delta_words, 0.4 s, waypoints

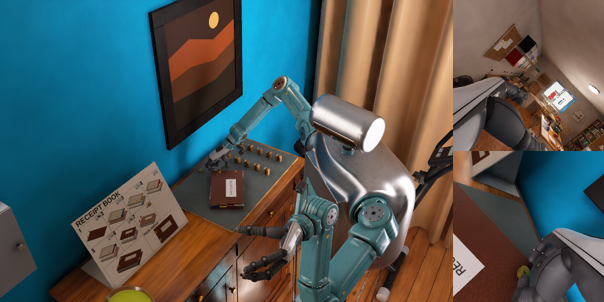R -79 1283 1604, 1 100 0, -99 1 -10, 16, tips 17 25 107, 17 69 108, 6 44 75. L 17 728 636, -99 0 -11, -11 0 99, 96, tips 15 12 123, 21 -106 124, 4 -106 125. Base. Camera 1339, -2 59 81, 100 3 0

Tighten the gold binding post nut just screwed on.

R left 1 up 1 away 1 ccw 8 open 1t500500501i500501500m500500500 L right 0 B500500500
